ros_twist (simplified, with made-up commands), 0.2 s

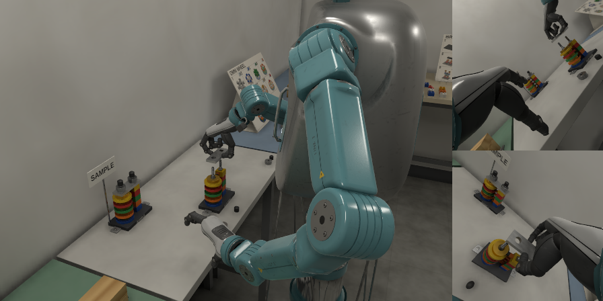R 349 -60 153, 2 2 -100, 99 -11 1, 16, tips 17 25 107, 18 67 108, 6 45 63. L 274 250 82, 55 -33 -77, -66 40 -64, 96, tips 15 12 123, 21 -106 124, 4 -106 125. Base. Camera -36 970 710, 30 -85 -44, -94 -33 0

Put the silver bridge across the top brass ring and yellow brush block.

right_twist: {linear: {x: -0.004, y: 0.033, z: -0.025}, angular: {x: 0.00, y: 0.01, z: 0.09}}
right_gripper: {position: 0.001}
right_thumb: {thumb_x: 0.000, thumb_y: 0.000, thumb_z: 0.000}
right_index: {index_x: 0.000, index_y: 0.000, index_z: 0.000}
right_middle: {middle_x: 0.000, middle_y: 0.000, middle_z: 0.000}
left_twist: {linear: {x: 0.000, y: 0.000, z: 0.000}, angular: {x: 0.00, y: 0.00, z: 0.00}}
left_gripper: {position: 0.096}
left_thumb: {thumb_x: 0.000, thumb_y: 0.000, thumb_z: 0.000}
left_index: {index_x: 0.000, index_y: 0.000, index_z: 0.000}
left_middle: {middle_x: 0.000, middle_y: 0.000, middle_z: 0.000}
cmd_vel: {linear: {x: 0.000, y: 0.000}, angular: {z: 0.00}}
